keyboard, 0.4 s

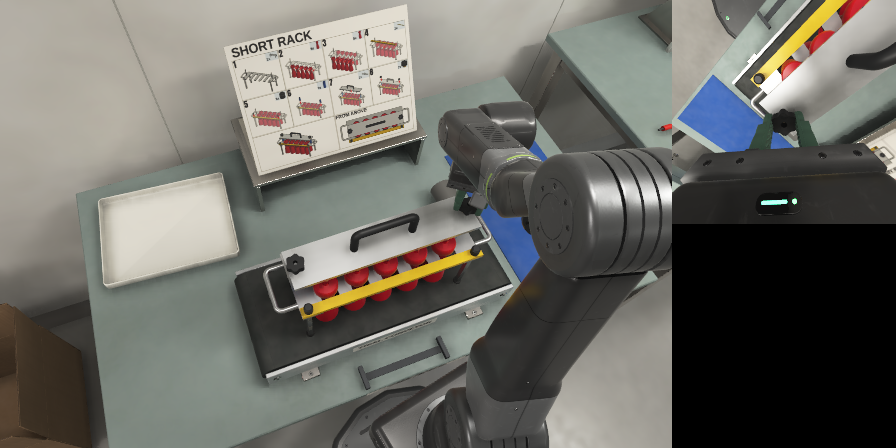R 266 788 497, 0 100 0, -96 0 28, 30. Base. Camera 1082, 1 87 50, 100 -1 0

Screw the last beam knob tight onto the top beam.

> f1 e17 x30
